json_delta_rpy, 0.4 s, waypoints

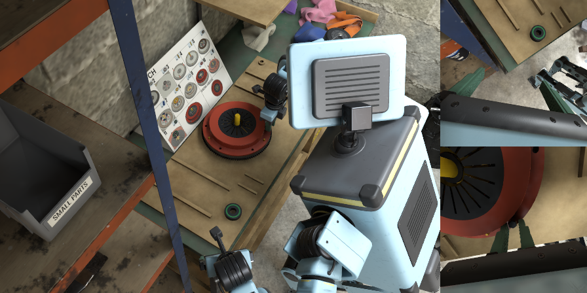R 429 -136 71, 0 0 -100, 1 -100 0, 21. L 289 398 154, 33 -35 -88, -72 -70 0, 110. Base. Camera 89 723 1237, 31 -48 -82, -84 -55 0

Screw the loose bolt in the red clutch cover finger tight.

{"right": {"position": {"x": 0.6, "y": -0.6, "z": 0.2}, "rotation": {"roll": 0.0, "pitch": 0.0, "yaw": 14.7}}, "left": {"position": {"x": -0.2, "y": 0.0, "z": 0.1}}, "base": {"forward": 0.2, "left": -0.6, "turn_left": 0.0}}
